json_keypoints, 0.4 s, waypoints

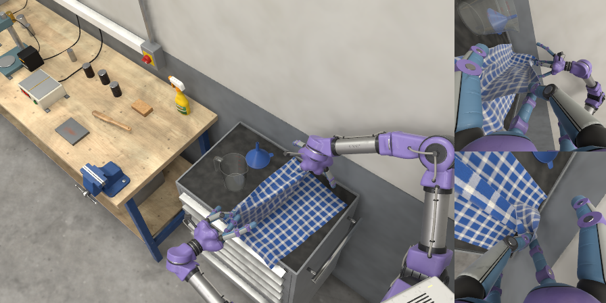R 563 -547 177, 17 -34 -92, -31 -91 28, 0, tips 0 -9 181, 115 0 177, 2 7 182, -115 0 177. L 687 -168 178, -20 -98 -10, 51 -19 84, 0, tips 0 7 180, 115 0 177, -11 -2 180, -116 0 177. Camera 166 390 1640, 40 -43 -81, -80 -60 -7
{"right": {"points": [542.1, -505.3, 287.9, 565.8, -537.5, 174.3, 559.6, -555.6, 179.9], "thumb": [0.0, -8.7, 181.2], "index": [115.2, 0.1, 177.5], "middle": [1.5, 6.8, 182.3], "ring": [-115.3, 0.1, 177.4]}, "left": {"points": [710.3, -51.4, 190.0, 691.9, -170.3, 186.2, 681.7, -166.5, 169.4], "thumb": [0.0, 6.9, 179.9], "index": [115.3, 0.1, 176.9], "middle": [-11.2, -2.1, 179.7], "ring": [-115.7, 0.0, 177.1]}}

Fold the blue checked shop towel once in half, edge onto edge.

{"right": {"points": [523.4, -500.5, 253.3, 536.1, -532.5, 137.9, 530.0, -550.6, 144.0], "thumb": [0.0, 9.6, 170.4], "index": [115.9, 0.1, 176.9], "middle": [-0.4, -18.4, 168.2], "ring": [-115.8, 0.1, 177.3]}, "left": {"points": [686.9, -47.2, 146.7, 652.4, -162.5, 150.8, 644.6, -159.1, 132.4], "thumb": [0.0, -9.0, 170.1], "index": [115.4, 0.1, 176.9], "middle": [0.3, 18.4, 167.5], "ring": [-115.7, 0.0, 177.2]}}
